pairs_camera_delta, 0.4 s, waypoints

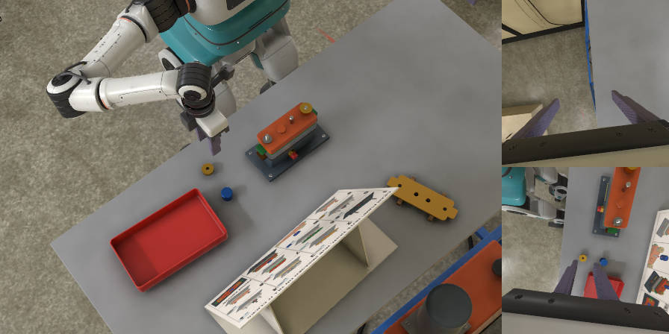R -95 -56 1702, 6 43 90, 62 69 -38, 38. L 595 -454 1854, 6 43 90, -76 61 -24, 128. Base. Camera 2562, -6 -43 -90

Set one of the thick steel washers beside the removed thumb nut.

R: position x=+73 y=-20 z=-14 rotation rx=+0.1 ry=-0.2 rz=+0.1 grip=+10 | L: position x=+0 y=+0 z=+0 | base forward=+0 left=+0 turn_left=+0.0
